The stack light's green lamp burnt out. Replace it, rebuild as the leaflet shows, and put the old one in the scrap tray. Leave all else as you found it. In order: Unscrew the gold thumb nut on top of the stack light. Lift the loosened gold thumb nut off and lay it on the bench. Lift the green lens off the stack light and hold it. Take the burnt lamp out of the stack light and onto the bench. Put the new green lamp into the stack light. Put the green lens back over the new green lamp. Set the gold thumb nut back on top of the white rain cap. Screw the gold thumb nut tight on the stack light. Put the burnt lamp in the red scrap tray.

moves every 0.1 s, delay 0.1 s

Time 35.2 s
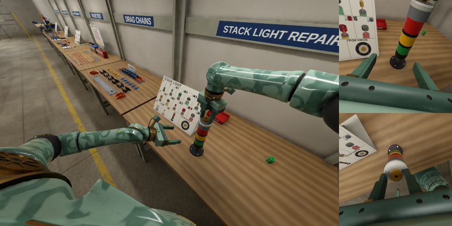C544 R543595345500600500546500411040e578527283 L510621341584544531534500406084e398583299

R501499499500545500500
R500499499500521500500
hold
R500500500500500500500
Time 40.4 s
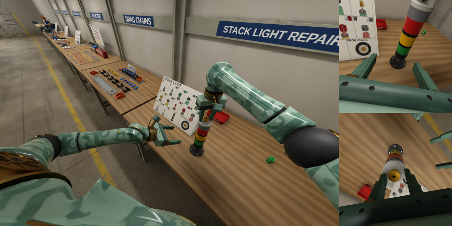C544 R543595345500600500400500495041e578552283 L510621341584544531534500406084e398583299

R500499499500557500500
R500499499501557500500
R500499500501557499500
R500500500500557500500e502486501
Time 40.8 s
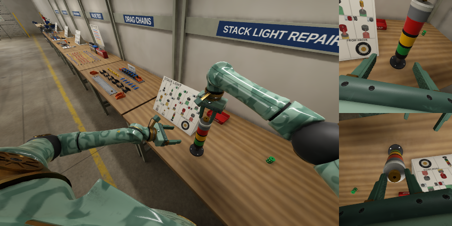C544 R543595345500600500429500571041e580548283 L510621341584544531534500406084e398583299

R500499500500556500500
R501499499500556500500
R500499499500557500500
R500500499501557500500
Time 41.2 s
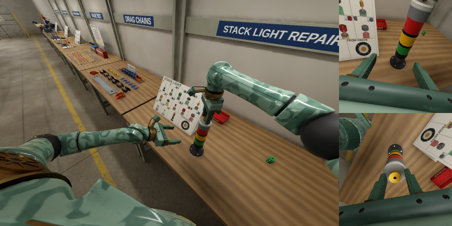C544 R543595345500600500505500600041e581543283 L510621341584544531534500406084e398583299

R500500499501557500500
R500499500500557500500
R500499500500557500500
R500499499500556500500
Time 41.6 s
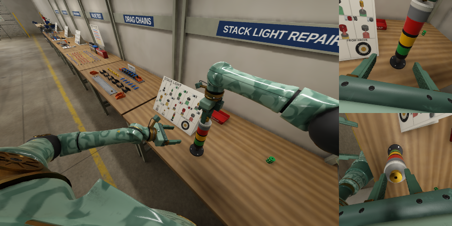C544 R543595345500600500578500563041e581538283 L510621341584544531534500406084e398583299

R500499499501557500500
R500500499501557500500e498484500
R500500500500558500500
R500499500500556500500
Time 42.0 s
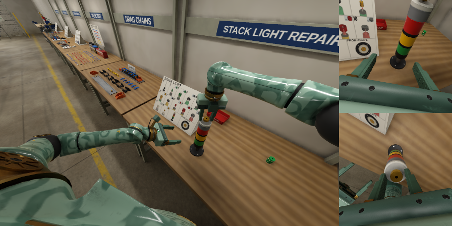C544 R543595345500600500599500485041e581533283 L510621341584544531534500406084e398583299

R501499499500556500500
R500499499501556500500
R500499499501557500500
R500499500501557500500
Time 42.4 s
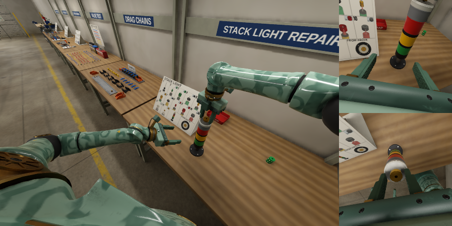C544 R543595345500600500555500416041e579528283 L510621341584544531534500406084e398583299

R500499500500553500500e492487500
R500499500500533500500
R500499500500512500500
hold
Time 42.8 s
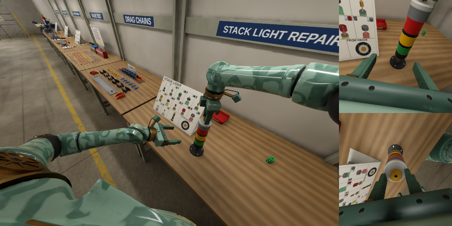C544 R543595345500600500488500401041e576523283 L510621341584544531534500406084e398583299

R500500499500500500460
hold
hold
hold
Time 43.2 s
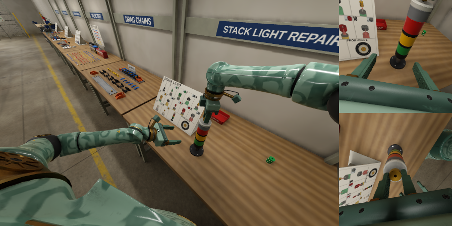C544 R543595345500600499486499401026e576523283 L510621341584544531534500406084e398583299

R501499500501496500500
R501499500500476500500
R501499500500456500500
R501499501500445500500
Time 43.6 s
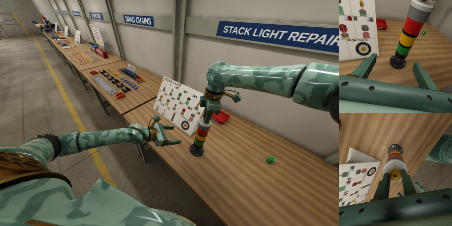C544 R543595345500600500500500400026e577524283 L510621341584544531534500406084e398583299

R500499501500443500500
R500499501500443500500
R500499502499443500500e502511500
R500499502499443500500
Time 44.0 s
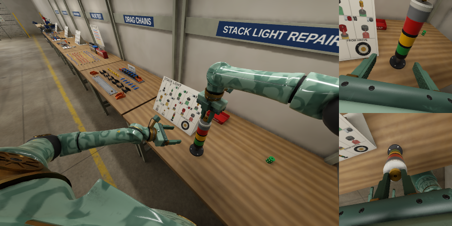C544 R543595345500600500573500431026e580529284 L510621341584544531534500406084e398583299

R499499502499442500500
R499500502500443501500
R498500501500443501500
R498500501500442501500
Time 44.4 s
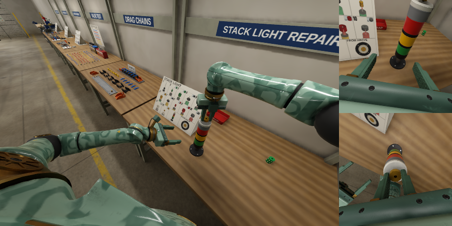C544 R543595345500600500600500508025e581535284 L510621341584544531534500406084e398583299

R498499501500442501500
R498499501499443501500
R498499501499443501500
R498499501500443501500
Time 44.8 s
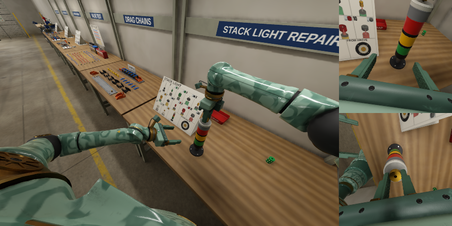C544 R544595345501600500561500579025e581540284 L510621341584544531534500406084e398583299

R497499501500442501500
R497499501499443501500e498509499
R497499501499442501500
R497499501499442501500
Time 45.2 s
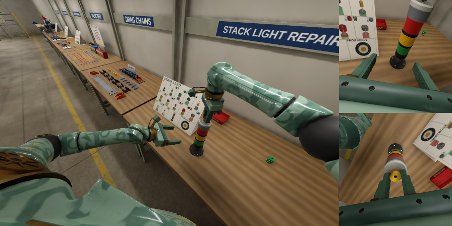C544 R544595345501600500483500598025e581545283 L510621341584544531534500406084e398583299

R497499500499442501500
R497499500499443500500
R497499500499442500500
R497499500499442500500
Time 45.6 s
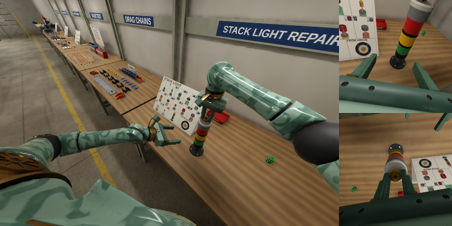C544 R544595345500600500415500553025e580549283 L510621341584544531534500406084e398583299

R497499500499442500500
R497499500499443500500
R497499500499443500500
R497499500499443500500
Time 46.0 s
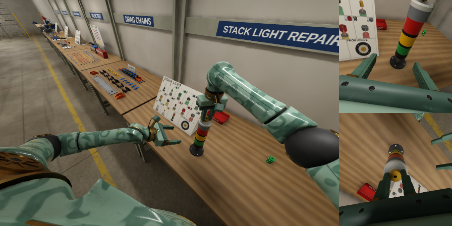C544 R544595345500600500404500473025e578553283 L510621341584544531534500406084e398583299

R497499500499446500500
R497499500499465501500
R497499500500486501500
hold
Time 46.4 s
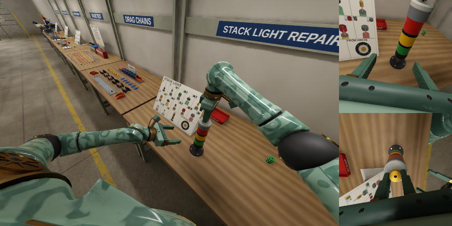C544 R544595345500600500444500417025e576556283 L510621341584544531534500406084e398583299

hold
R497499500500500500516
hold
hold
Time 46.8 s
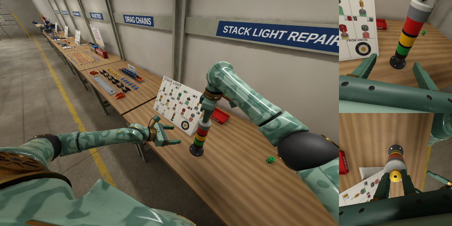C544 R543595345501600500446500416040e576556283 L510621341584544531534500406084e398583299

R500500500
R501500500500504501500
R500500499500523501500
R500499499500544500500
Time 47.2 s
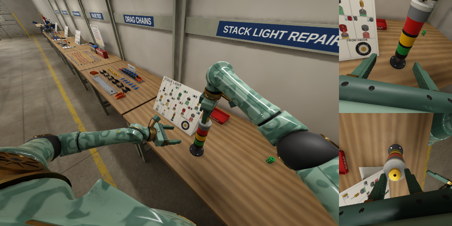C544 R543595345500600500444500417041e576556283 L510621341584544531534500406084e398583299

R500499500500555500500
R500499500501557500500
R500500499501558499500
R500499499500557500500
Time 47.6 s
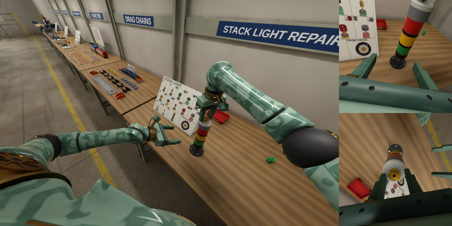C544 R543595345500600500403500474041e578553283 L510621341584544531534500406084e398583299

R500500500500556500500
R500499500501557500500
R500500499501556500500
R500499499500556500500
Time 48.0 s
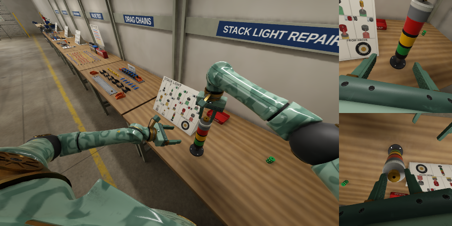C544 R543595345500600500416500555041e580549283 L510621341584544531534500406084e398583299

R501500499500557500500
R501499500500557500500
R500500499500557500500
R500499499501557499500
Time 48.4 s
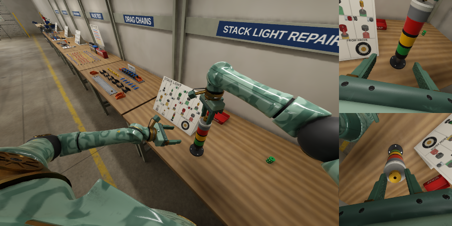C544 R543595345500600500484500599041e581545283 L510621341584544531534500406084e398583299

R500500499501557499500
R500499500500557500500e499485501
R500499500500557501500
R500499500501557500500
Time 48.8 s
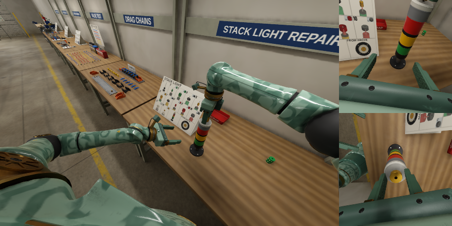C544 R543595345500600500563500578041e581539284 L510621341584544531534500406084e398583299

R500500499501557500500
R500500499500557500500
R500499499500557500500
R500499500501557500500
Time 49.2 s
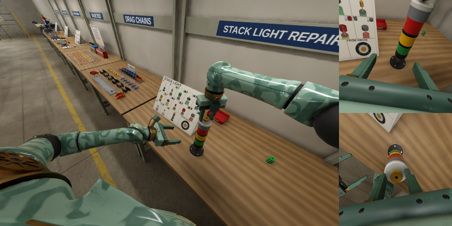C544 R543595345500600500600500506041e581534284 L510621341584544531534500406084e398582299

R500499500501557500500
R500500499500556500500e495486499
R501499499500557500500
R500499499501557500500
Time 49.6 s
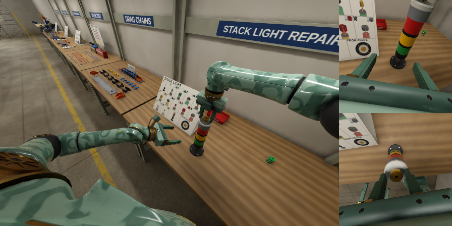C544 R543595345500600500571500430041e579529283 L510621341584544531534500406084e398582299

R500500499501556500500
R500500500501553500500
R500499500500534500500
R500499500500512500500
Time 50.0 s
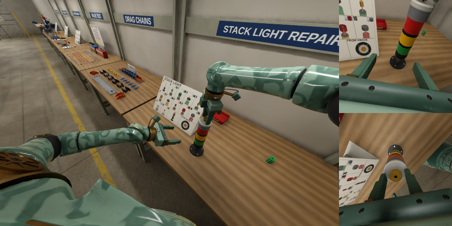C544 R543595345500600500497500400041e577524283 L510621341584544531534500406084e398583299

hold
R500500499500500500460
R500499499
hold
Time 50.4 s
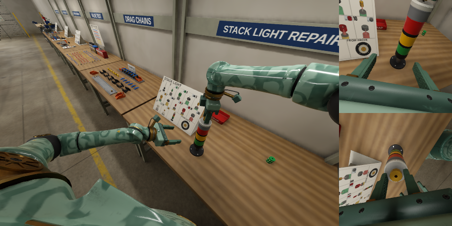C544 R543595345500600500486500401027e577523283 L510621341584544531534500406084e398583299

hold
R501499500500496500500
R501499500500476500500e501501500
R500499500500455500500
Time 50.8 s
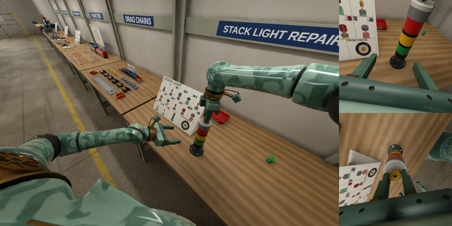C544 R543595345500600500492500400027e577524283 L510621341584544531534500406084e398583299

R500499501500445500500
R500499501500443500500
R500499501499443500500
R500499501499442500500
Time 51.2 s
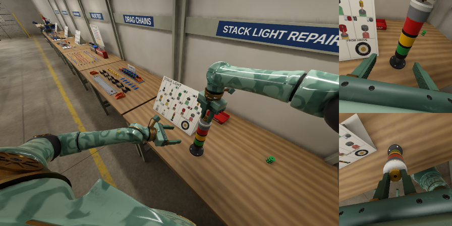C544 R543595345500600500565500424027e579527284 L510621341584544531534500406084e398583299

R500499502499443500500
R499499502499442500500
R499499502499442500500
R499499502500442501500
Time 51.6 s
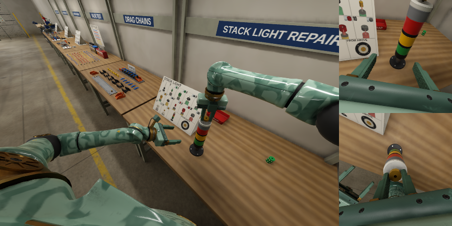C544 R543595345500600500600500497027e581533284 L510621341584544531534500406084e398583299

R498499502500442501500e500510501
R498499502500442501500
R497499502500443501500
R497499502500443501500
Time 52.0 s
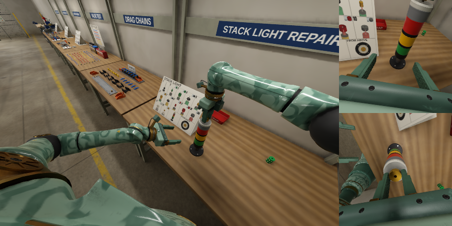C544 R544595345501600500569500572027e581538284 L510621341584544531534500406084e398583299

R497499502499442501500
R496499501499442501500
R496499501499442501500
R496499501499441501500
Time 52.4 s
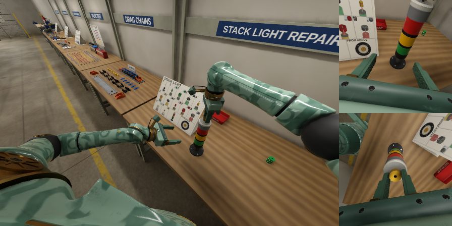C544 R544595345501600500493500600027e581543283 L510621341584544531534500406084e398583299

R496499500499442501500
R496499500499442501500
R496499500499442501500
R496499500499442501500
